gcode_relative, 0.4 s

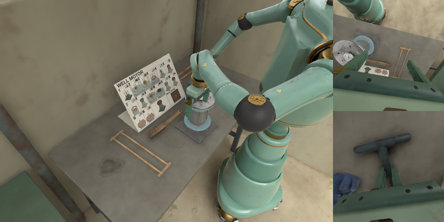R 407 -337 17, 0 0 -100, 46 89 0, 17. L 412 213 333, 0 0 -100, 45 89 0, 110. Base. Camera 374 871 952, 18 -69 -70, -97 -24 -1

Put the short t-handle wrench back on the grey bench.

T1 G91 G1 X0.3 Y-0.3 Z-1.6 A0.0 B0.0 C0.0 S0.0
T2 G91 G1 X0.0 Y0.0 Z0.0 A0.0 B0.0 C0.0 S109.8
